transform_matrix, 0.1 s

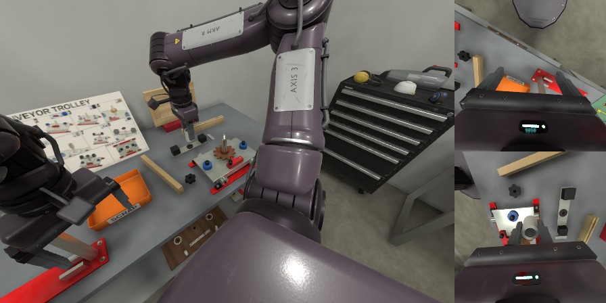R 441 -426 194, -1 0 -100, 92 -40 -1, 31. L 371 -61 223, 0 0 -100, 0 100 0, 110. Camera 93 -76 538, 34 -65 -68, -89 -46 0
right matrix: 0.395 0.919 -0.009 0.441 0.919 -0.395 -0.002 -0.426 -0.005 -0.008 -1.000 0.194; gripper: 0.031
left matrix: -1.000 0.000 -0.001 0.371 0.000 1.000 0.002 -0.061 0.001 0.002 -1.000 0.223; gripper: 0.110

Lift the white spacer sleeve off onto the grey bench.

right matrix: 0.396 0.918 -0.003 0.472 0.918 -0.396 0.001 -0.397 0.000 -0.004 -1.000 0.181; gripper: 0.000
left matrix: -1.000 0.000 -0.001 0.371 0.000 1.000 0.001 -0.061 0.001 0.001 -1.000 0.222
